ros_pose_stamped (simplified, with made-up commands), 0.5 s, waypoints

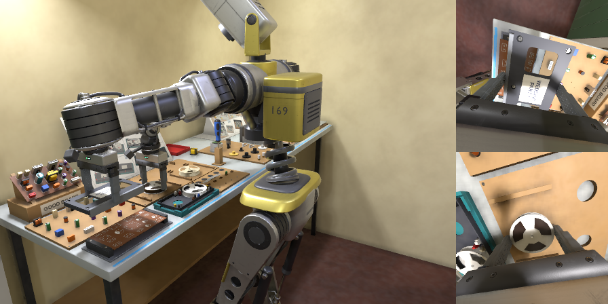R 429 62 833, 0 0 -100, 100 0 0, 85. L 326 353 931, 0 0 -100, 100 0 0, 101. Base. Camera -421 881 1304, 52 -80 -30, -84 -54 -2
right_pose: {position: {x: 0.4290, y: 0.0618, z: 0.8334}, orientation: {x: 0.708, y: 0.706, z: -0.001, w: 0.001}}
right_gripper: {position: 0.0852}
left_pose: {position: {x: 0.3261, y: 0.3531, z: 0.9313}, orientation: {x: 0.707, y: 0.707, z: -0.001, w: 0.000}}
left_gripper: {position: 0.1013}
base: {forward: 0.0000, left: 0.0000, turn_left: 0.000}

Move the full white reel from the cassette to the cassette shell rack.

right_pose: {position: {x: 0.4295, y: 0.0616, z: 0.8328}, orientation: {x: 0.708, y: 0.706, z: -0.001, w: 0.001}}
right_gripper: {position: 0.0982}
left_pose: {position: {x: 0.3261, y: 0.3530, z: 0.9315}, orientation: {x: 0.707, y: 0.707, z: -0.001, w: 0.000}}
left_gripper: {position: 0.0950}
